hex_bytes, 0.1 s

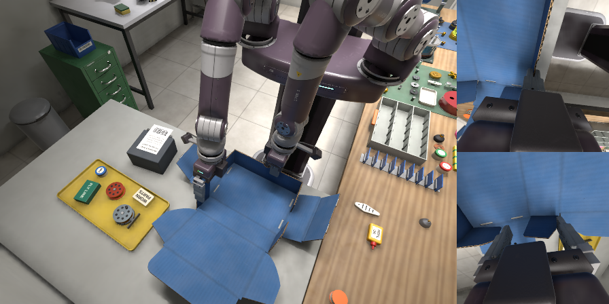R -56 637 352, -8 99 -14, -48 -16 -86, 94. L 147 643 405, -1 100 -1, 51 2 86, 3. Base. Camera 710, 0 80 60, 100 0 0

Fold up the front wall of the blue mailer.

7FE7A77C384480A7FD0007FE805803800800800FFF800800800
